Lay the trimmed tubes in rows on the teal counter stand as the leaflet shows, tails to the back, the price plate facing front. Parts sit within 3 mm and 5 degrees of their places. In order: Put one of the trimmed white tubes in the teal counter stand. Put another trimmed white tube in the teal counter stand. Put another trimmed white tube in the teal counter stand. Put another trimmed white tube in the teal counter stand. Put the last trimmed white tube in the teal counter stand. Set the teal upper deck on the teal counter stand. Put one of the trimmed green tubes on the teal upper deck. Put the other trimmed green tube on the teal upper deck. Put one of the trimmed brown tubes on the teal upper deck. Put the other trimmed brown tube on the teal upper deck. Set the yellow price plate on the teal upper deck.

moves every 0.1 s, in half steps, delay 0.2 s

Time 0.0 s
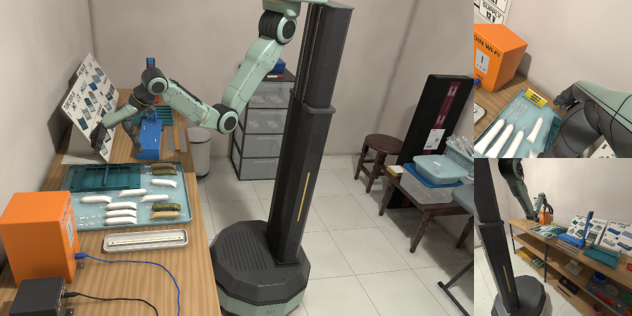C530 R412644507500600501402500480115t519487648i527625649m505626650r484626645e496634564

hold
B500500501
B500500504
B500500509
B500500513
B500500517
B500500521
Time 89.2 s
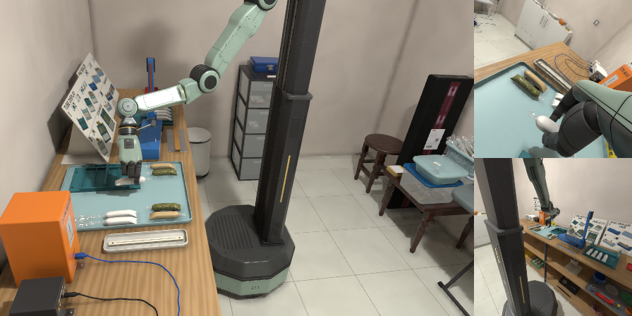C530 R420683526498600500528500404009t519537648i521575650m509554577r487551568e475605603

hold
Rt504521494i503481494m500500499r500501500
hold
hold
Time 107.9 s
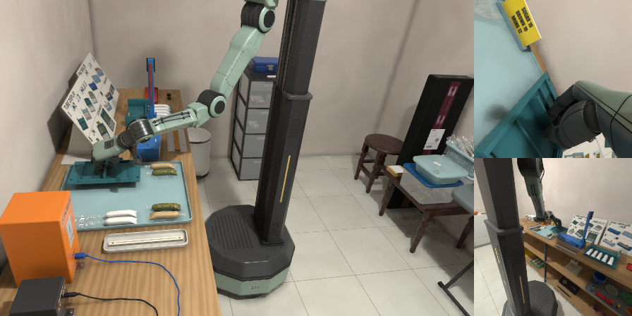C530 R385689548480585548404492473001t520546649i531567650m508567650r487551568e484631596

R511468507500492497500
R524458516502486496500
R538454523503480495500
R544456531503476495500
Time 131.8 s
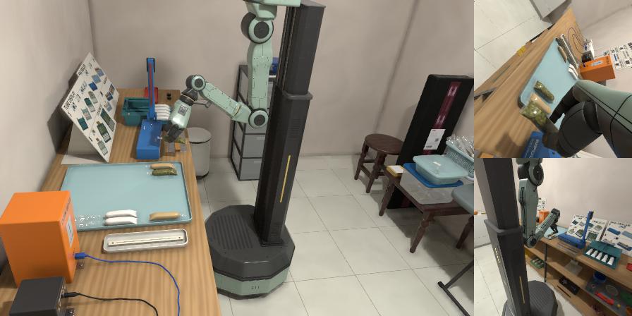C530 R441676604453587514496513401009t519537648i521575649m508554576r487552567e538660641

R494500596504508502500
R492500594504508502500
R492498597506508501500
R493498599506510501500
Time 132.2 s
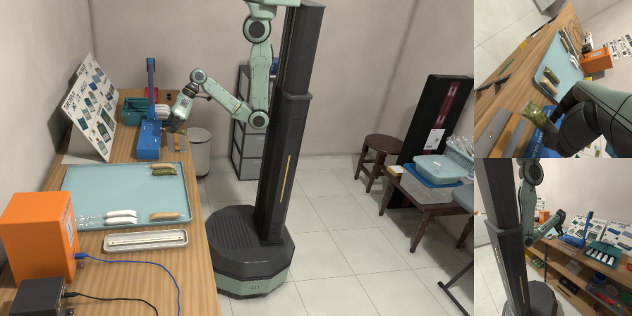C530 R440676626453587517491515402009t520537648i521575649m508554576r487552567e539660637

R493498602504510502500
R491496606505510503500
R487494610505508503500
R479494613504508502500
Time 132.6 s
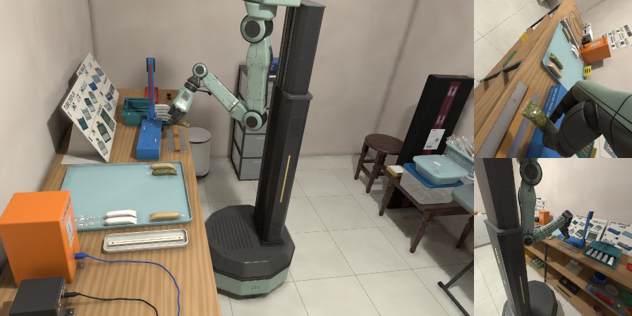C530 R438675649453585522484516403009t520537648i521575649m508554576r487552567e533660635

R469496619504506502500
R458498615504502502500
R447500609503500503500
R436498602503496503500
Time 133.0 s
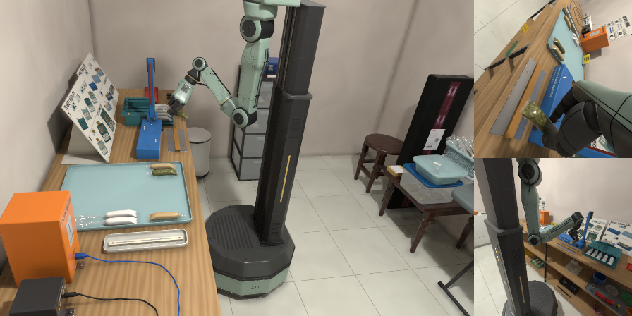C530 R430674677451584524481517403009t520537648i521575649m508554576r487552567e518660644

R428494598503492503500
R421492593501490502500
R418492589498486501500
R422494578498484501500
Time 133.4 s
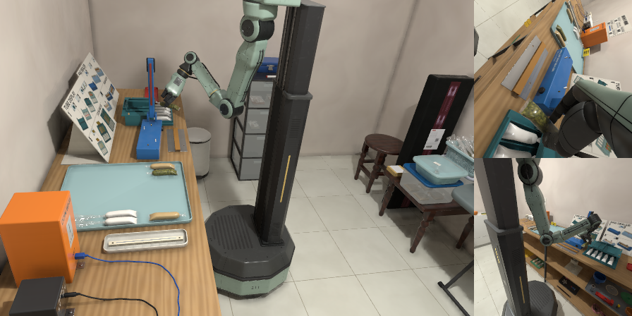C530 R416673696448583521486516402009t520537648i521575649m508554576r487552567e501655661

R427496568500484500500
R432496559500486500500
R440496552500486500500
R444498549500486500500
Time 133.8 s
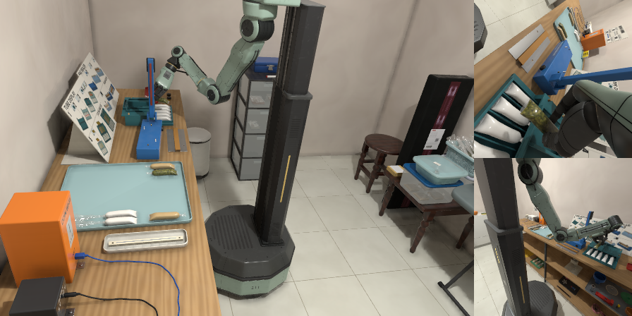C530 R400672711446583513498514401009t520537648i521575649m508554576r487552567e485644677

R446498545497486500500
R454500538497488500500
R460502533500490500500
R460504530500492500500
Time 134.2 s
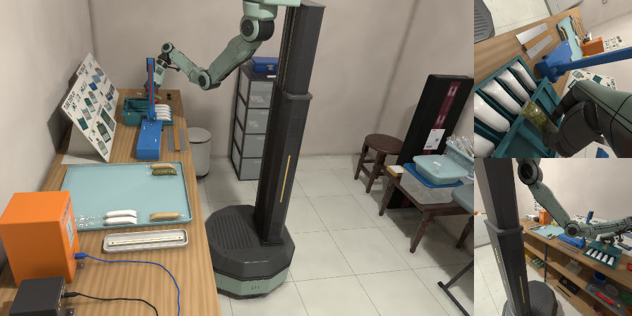C530 R388673720446584505509512401009t520537648i521575649m508554576r487552567e473631688

R463504528500492500500
R469508523500492500500
R474512519500494500500
R482516512502496499500
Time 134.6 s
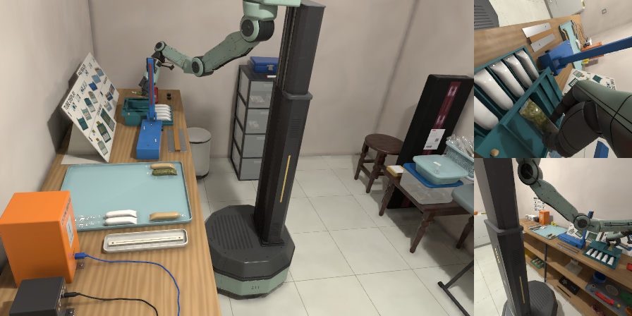C530 R380674726446584500516511402009t520537648i521575649m508554576r487552567e464617696

R489518506
R495514504
R500506503
Rt502517495
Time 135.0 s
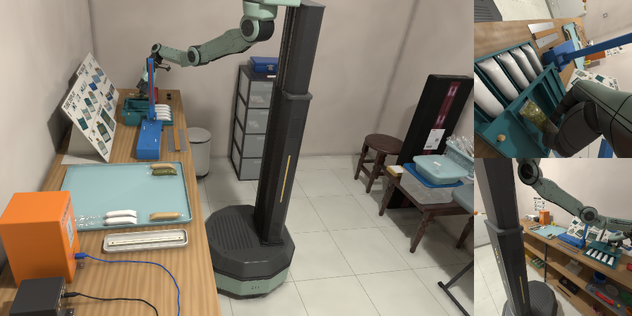C530 R377678728446584500518511402009t520537648i521575649m508554576r487552567e459608700

Rt501511497i501489497
Rt501507498i501493498
R500506497500502500500
R500514497499506498500
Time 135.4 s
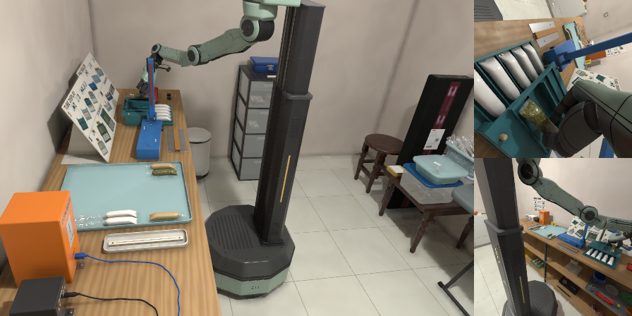C530 R378678728446584500518511402009t520536648i521576650m508554576r487552567e460608700

R502516499499508498500
R500512500499506498500
R499508498
R499502498500502500500
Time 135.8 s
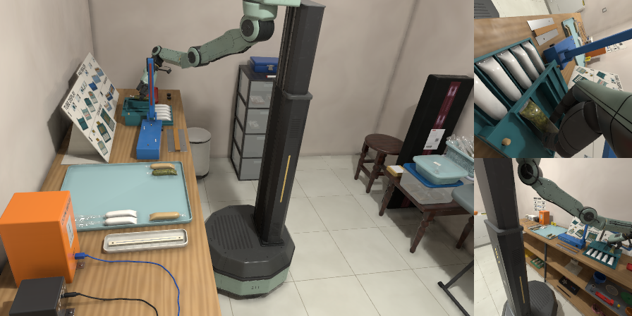C530 R378682728447585502513510401010t520536648i521576650m508554576r487552567e460609699

hold
hold
R503498500500498500500
R503498500500496500500
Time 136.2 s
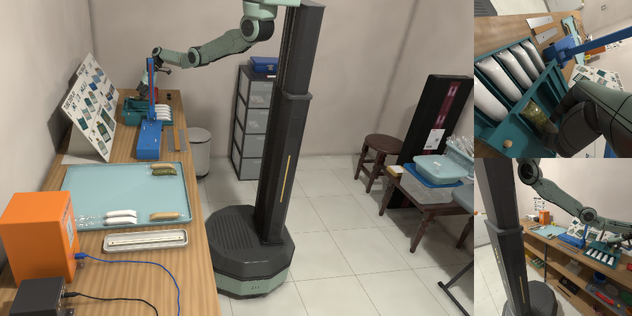C530 R378682728447585502513510401010t520536648i521576649m508554576r487552567e460610699

hold
hold
Rt501506499i501494499
Rt500502500i500498500
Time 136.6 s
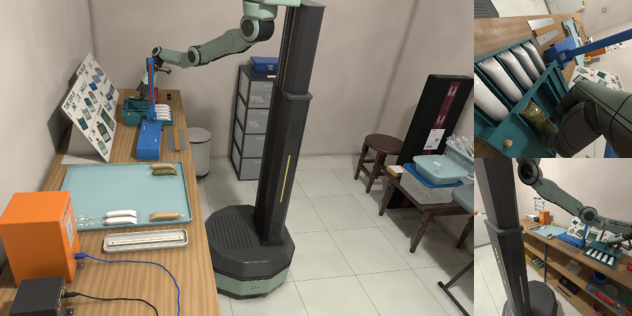C530 R378682728447585501514510402010t520536648i521576650m508554576r487552567e460609699

Rt500499500i500501500
hold
Rt500499500
Rt500499500i500501500
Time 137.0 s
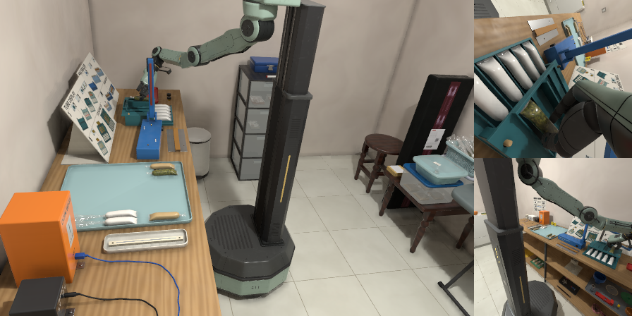C530 R378682728447585501514510402012t520535648i521577650m508554576r487552567e460609699

Rt500498500i499502500m500499505r500498504
Rt500498500i499503500r500497507
R502498499t500498500m500499509r500498509
R503482497m500500506r500499507
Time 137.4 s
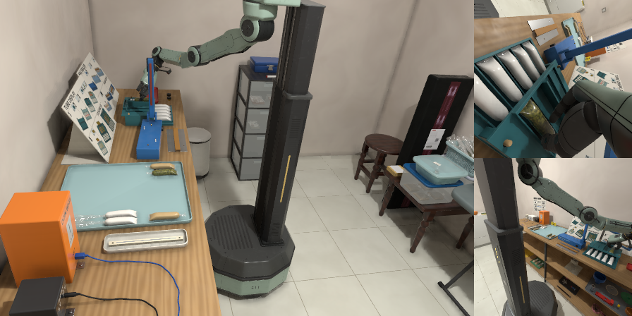C530 R378682728447585501514510402014t519533648i520579650m508553579r487550571e460609699

R505468496m500501505r500499505
R514470489500500503500m500500503
R522480479m499500503r500500502
R528486474498502504500m499500503
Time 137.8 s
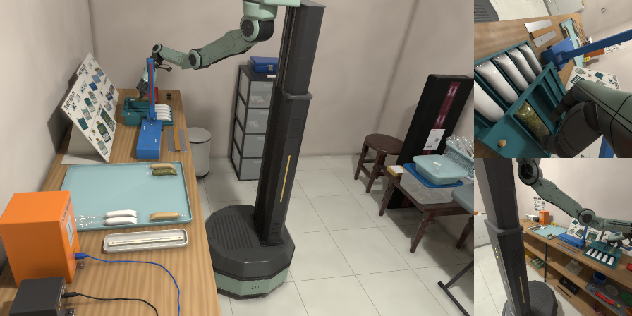C530 R379676727446584501514511402015t519532648i520580650m508553586r487548579e463615697

R530488473498502507500
R539496468498502507500
R546500462498502507500m500500501
R552504460499502508500
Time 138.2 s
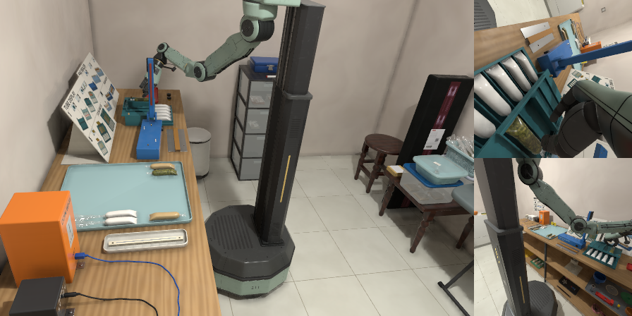C530 R386674721443582502512511401015t519532648i520581650m508552589r487548580e472629690

R557506456498502510500
R563508445498502510500
R568510438498504510500
R571512429498504510500
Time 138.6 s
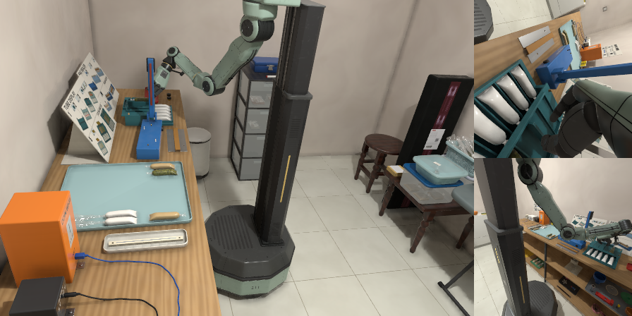C530 R399674710438578503509511401015t519532648i520581650m508552589r487549580e485644679

R573510416498502510500
R575508402498502507500
R570508393
R555506387499498496500
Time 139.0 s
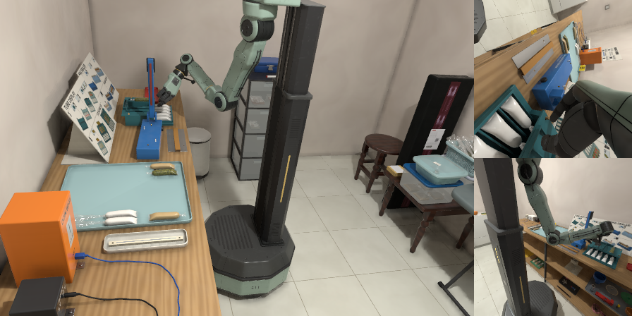C530 R415676692432574505505511401015t519532648i520581650m508552589r487549580e503656661

R537502384500496490500
R521498381499494486500
R513494378497494484500
R512494376499494483500
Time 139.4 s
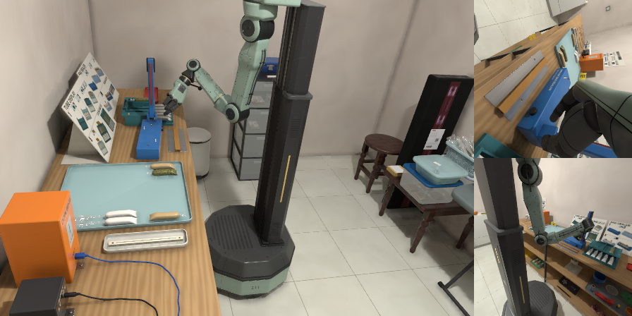C530 R424676663438579504508511401015t519532648i520581650m508552589r487549580e515660646

R510498377499492483500
R510502377498492481500
R512504379496494483500
R511504382497494484500
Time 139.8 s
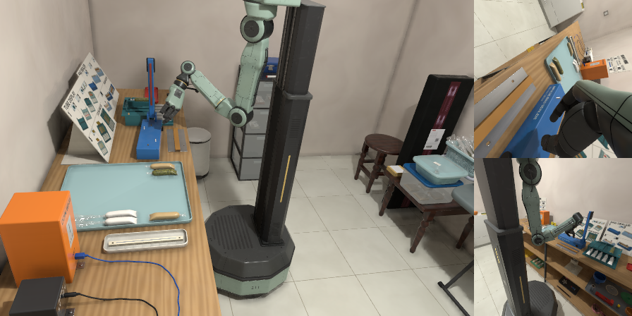C530 R427676639448586502513511401015t519532648i520581650m508552589r487549580e518661641

R508500384499494486500
R505500384499496486500
R506504381497496484500
R507508377496494483500
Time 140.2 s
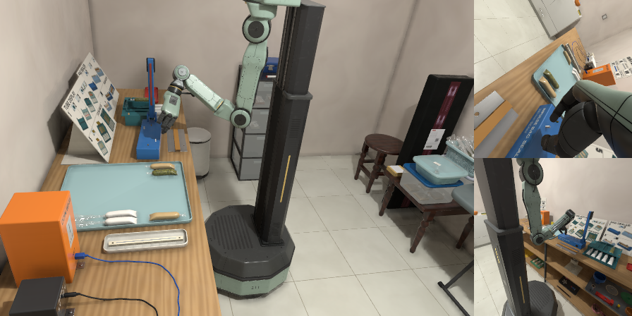C530 R430676614459591502517510402015t519532648i520581650m508552589r487549580e517661639

R510510377494494484500
R510516380494496484500
R508528384494496484500
R506542391494494484500
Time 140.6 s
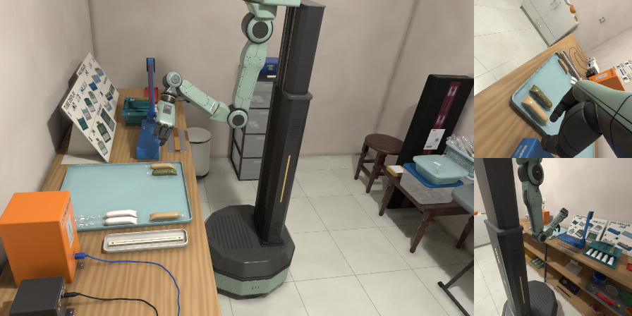C530 R432679587471596500521506402015t519532648i520581650m508552589r487549580e511660635

R505550405494494487500
R504550427495496491500
R502544459
R500532484496500498500
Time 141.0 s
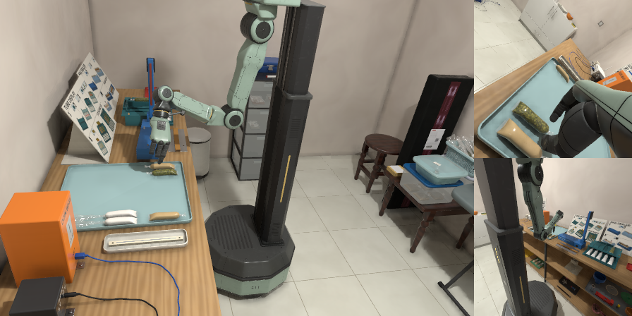C530 R434689566481598498525502403015t519532648i520581650m508552589r487549580e505659630

hold
R500504500
R500502500498500501500
hold
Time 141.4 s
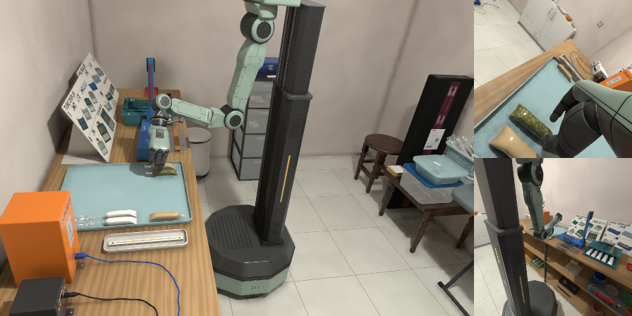C530 R434693564482598496525501403015t519532648i520581650m508552589r487549580e506659630

R500506500
R497522500
R497534500
R497532500
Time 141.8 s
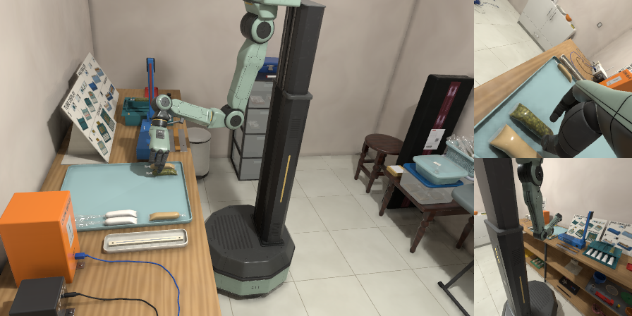C530 R434696564482598496525501403015t519532648i520581650m508552589r487549580e507659630

R499522498500502500500
R500510500
R501506502
Ri500501501
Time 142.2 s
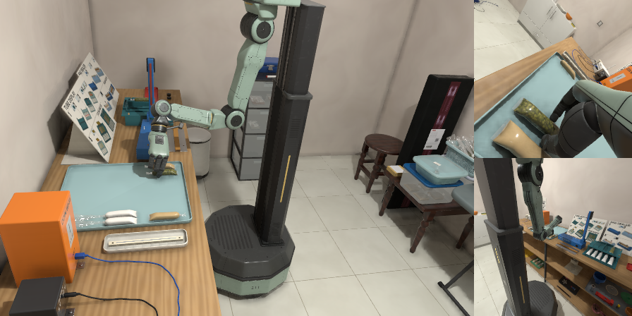C530 R433700564482598496524500403015t519532648i520580650m508552589r487549580e507659630

hold
Rt501505499i501496499m500500499r500500499
Rt501513497i501489497m500500497r500500496
Rt502519495i503482495m500500496
R500504503t502516495i503483495m500500496r500500496
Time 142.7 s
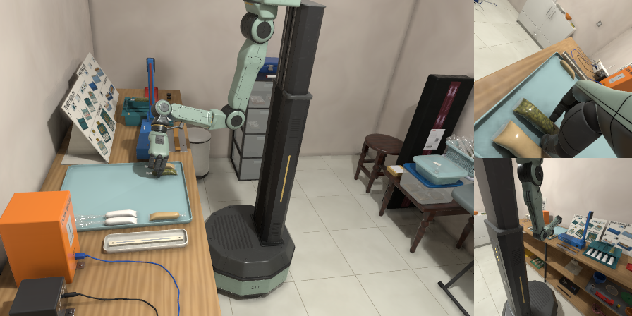C530 R433700564482598495524500403009t520537647i521577649m508552588r487549578e507659630

Rm500500496r500500497
Rt501515496m500500496r500500497
R501502502m500500496r500500497
Rm500500496r500501497
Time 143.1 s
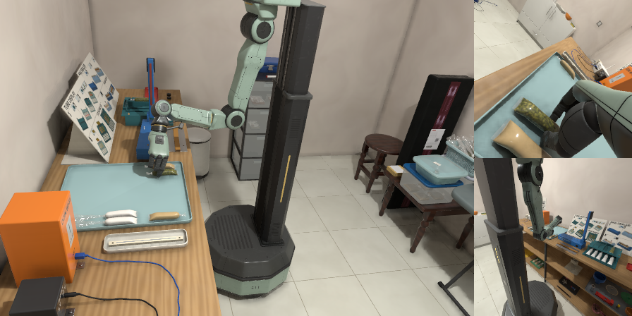C530 R433700564482598495524500403007t520539647i521577649m508552583r487549574e507659630

R501502502
R503500503i502483495m500500497r500501497
R501498502
R500492500t502511497i502487497m500501497r500501498
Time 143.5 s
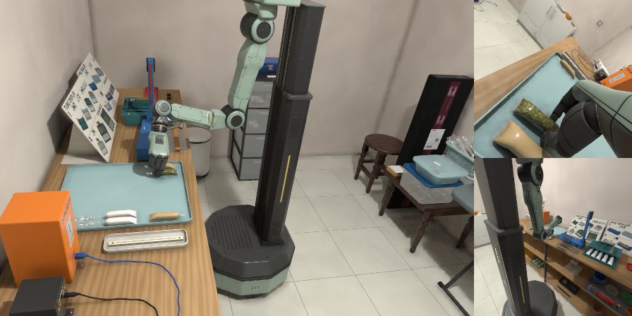C530 R434700564482598496524500403007t520538647i521576649m508553578r487550570e507659631

R500482500t501505499i501493499r500501498
R500470500i501494498m500501499r500502499
R500466500
R498468501
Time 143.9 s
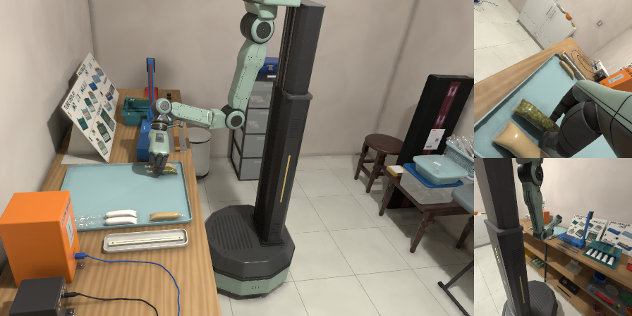C530 R434695564481598496524500403009t520537648i521577649m508554576r487552567e507659630

R498476501
hold
hold
R500500500
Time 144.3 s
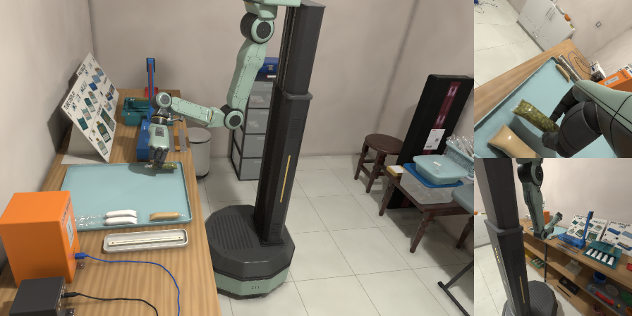C530 R433691564481598496524500403009t520537648i521577649m508554576r487552568e506659630

hold
R501492504
R500476516
R501462538500504503500
R502454571502508506500t501507498i501492498
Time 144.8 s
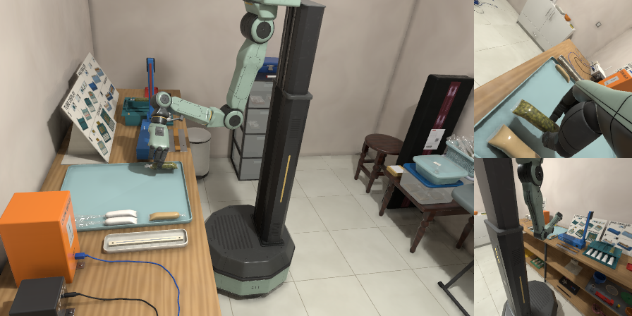C530 R434690565482598496524501403009t520537648i521577649m508554576r487552568e505659630

R502456597504510507500t501510498i501490498
R501464611504510507500t501512497i502488497
R499474615504510505500t501514496i502486496
R502482618505512506500t501515495i502484495
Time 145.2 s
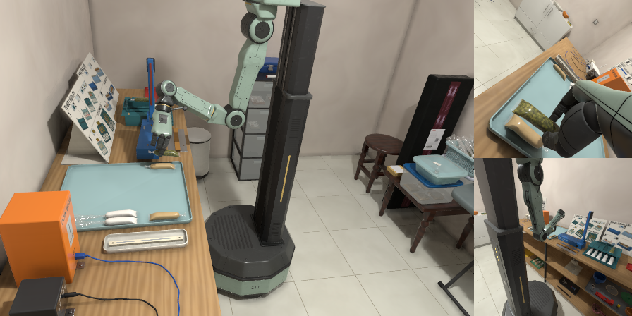C530 R434680582476597498518502402009t520538648i521576649m508554576r487552568e511660635

R504488618504512507500t502517495i503482495
R510492616502512509500
R512496615503514510500
R506498611503514513500
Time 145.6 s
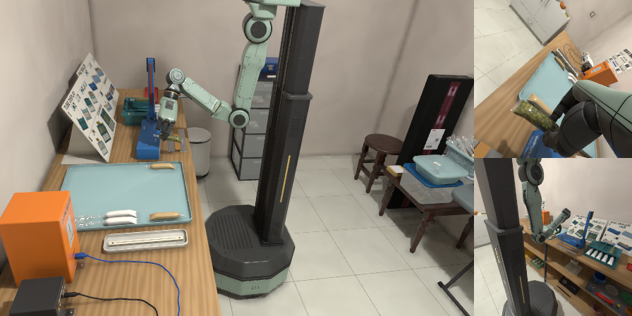C530 R434676609471596500510503401008t520538648i521576650m508554576r487552568e518661639

R501500611503514513500
R501500611503516513500
R499498612503516513500
R498498613504514515500
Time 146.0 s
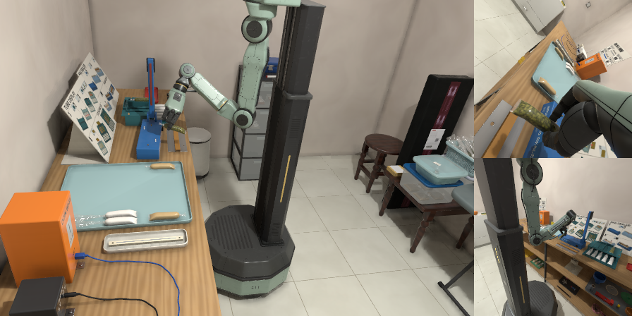C530 R435675634461592503499503400008t520538648i521576650m508554576r487552568e523661639

R496500615504514515500
R492500616504512515500
R485498614503510513500
R471494612503508510500
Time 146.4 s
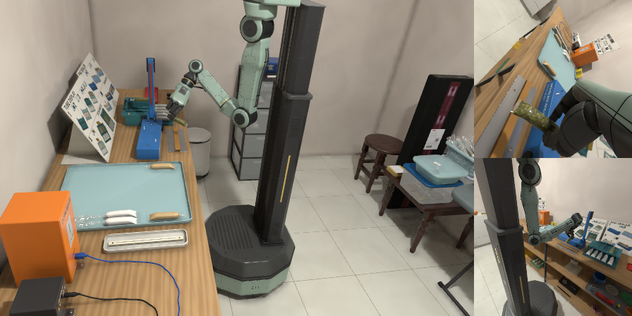C530 R434674659452587508488503401008t520538648i521576650m508554576r487552568e521661642

R454492613504504507500
R434490606502498506500
R420488595501494502500
R414488581502492499500
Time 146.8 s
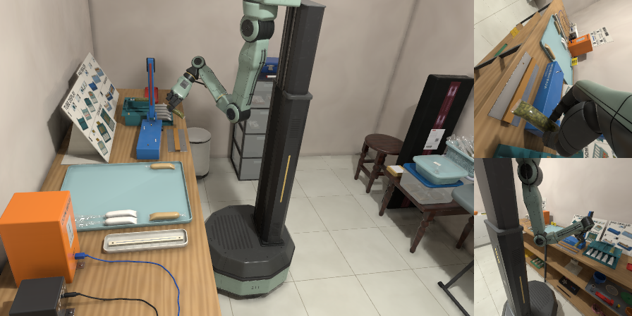C530 R426673684445583510484502401008t520538648i521576650m508554576r487552568e508658656

R413488567500490497500
R415490557502488496500
R424492550502486496500
R429492543501486494500
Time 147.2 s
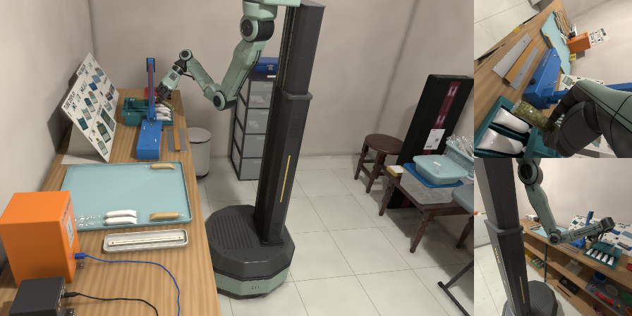C530 R407671701446584505492501400008t520538648i521576650m508554576r487552568e490648674

R434494539501486494500
R443496534501488494500
R452498527501488494500
R455498524502488496500
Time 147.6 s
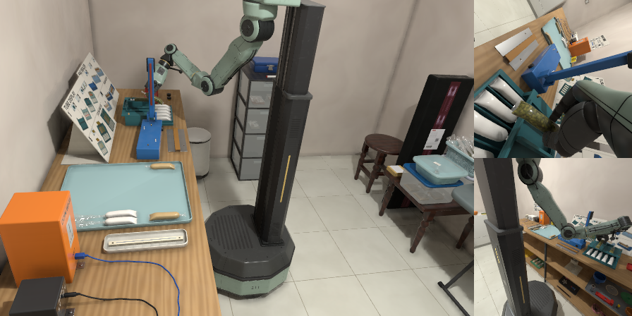C530 R392670710449586499503501400008t520538648i521576650m508554576r487552568e474634685

R458500522502488496500
R466504518500490497500
R470508517500492497500
R476512512502492496500
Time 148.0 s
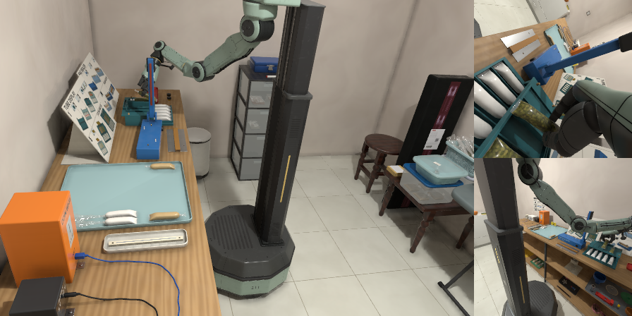C530 R382670715453588494513500401008t520538648i521576650m508554576r487552568e463620693

R485516507
R494518505500498500500
R500510503
R501502502
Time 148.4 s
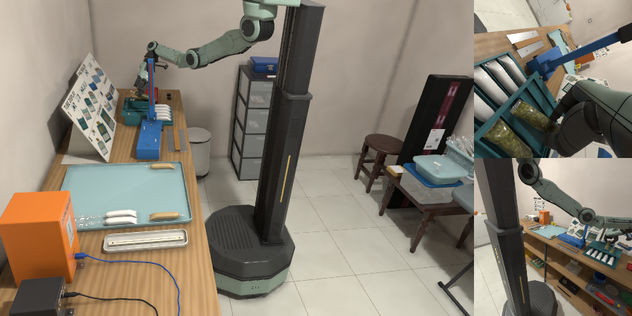C530 R378674717455589492518500402008t520538648i521576650m508554576r487552568e457609696

Rt503514496i502485495
Rt502508498i501491497
R500500500502500499500t501505499i500493498
R500508500500502497500
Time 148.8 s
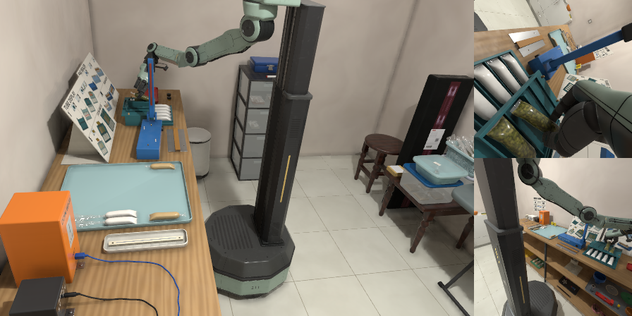C530 R378675717455589491518500402008t521538648i521576650m508554576r487552568e458609696

R500514500499504496500t501506498i501493498
R500514500500504497500t501507498
R499510498500504497500t501508498
R499506498t501507498
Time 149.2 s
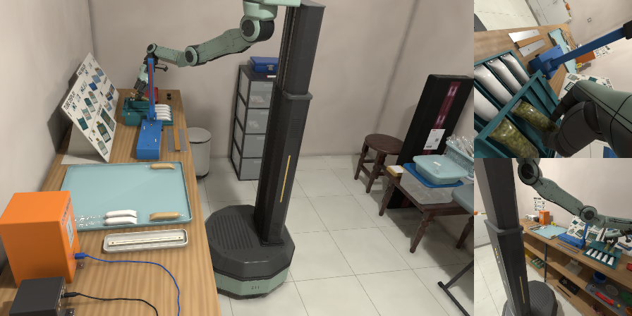C530 R378677717457590492516499401009t521537648i521576650m508554576r487552568e457608697

hold
hold
Rt500507499i500494499
Rt500503499i500497499
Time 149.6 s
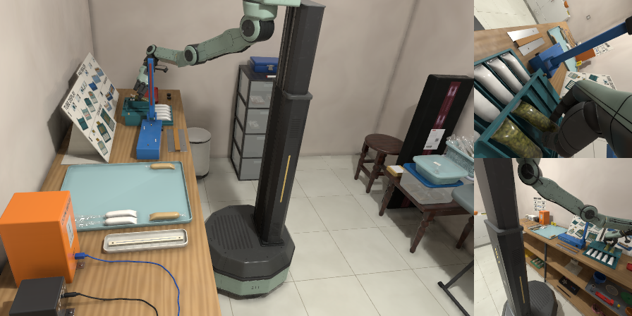C530 R378678717458590493515499401009t521537648i521576649m508554576r487552568e456607697

Rt501500500i501500500
Rt500499500i500500499
Rt500499500i500501500
Rt500499500
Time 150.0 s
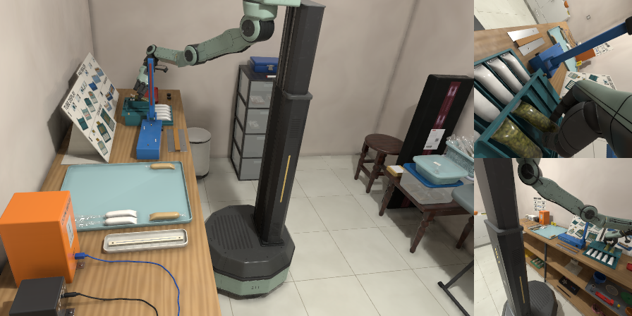C530 R378678717457590493515499401011t521536648i521577650m508554576r487552568e456607697

Rt500499500i500502500
R503490500t500499500i500501500
R504472499t500498500m500499502r500499502
R510470497500502503500i500501500m500499507r500498506
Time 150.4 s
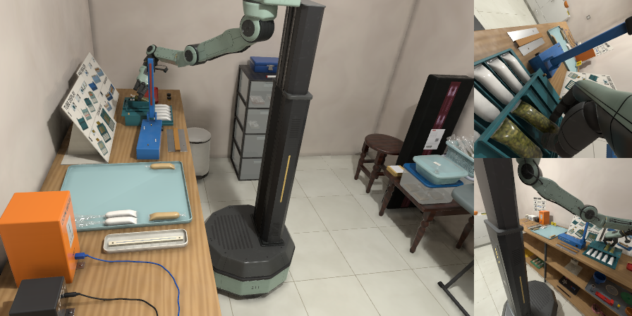C530 R378678717458590493515499401013t521535648i521579649m508554576r487552568e457608697

R520480489499504506500t499498500i499501500m500498509r500499506
R526490484499504506500t499498500i499502500m500500509r500499507
R529494481499504508500r500499506
R536500478498506510500m500500503r500498505
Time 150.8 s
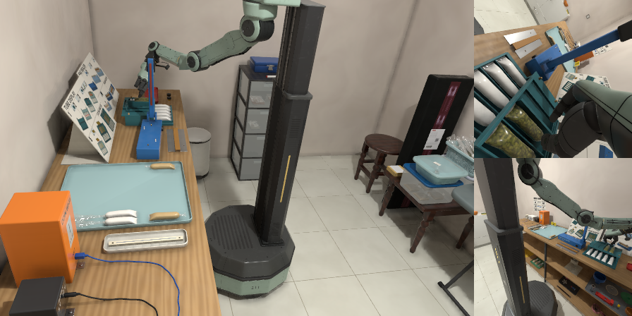C530 R381672716455589494513500401014t520532648i520580650m508552584r487550573e463620692

R542506473498508510500m500500503
R545508470499506511500
R549510468499506511500
R556508461499508511500
